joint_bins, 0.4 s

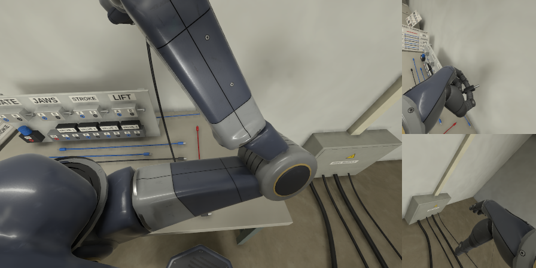R joints 76 79 -56 103 41 -87 43, 511 -479 1225, 28 -20 -94, 77 -53 34, 96, tips 15 -12 123, 21 106 124, 4 106 125, -13 107 122, -28 104 102. L joints -47 96 19 112 -93 -87 52, 425 291 1465, 93 9 -35, 11 -99 4, 2, tips 18 -34 105, 19 -57 107, 6 -45 63, -10 -43 56, -22 -42 51. Torso joints 653. Base. Head 25 48. Camera 104 31 1513, 61 28 -74, 42 -91 0

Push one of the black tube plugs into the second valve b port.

129 126 127 129 127 129 128 255 128 128 128 128 128 128 128 128 128 128 128 128 128 128 128 164 110 163 124 122 144 140 0 128 130 129 127 126 129 128 129 128 128 128 127 127 128 128 131 128 128 128 128 128
